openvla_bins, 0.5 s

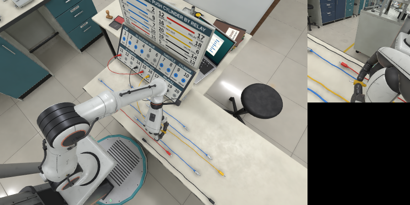R 60 176 824, 37 51 78, -50 81 -29, 0, tips 25 52 154, 26 80 156, 10 64 89, -15 61 80, -32 60 72. Base. Camera 892, -5 -35 -93

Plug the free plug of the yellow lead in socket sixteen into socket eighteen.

115 87 113 128 90 88 0 129 133 125 129 124 125 128 128 128 128 128 128 128 128 128 128 128 128
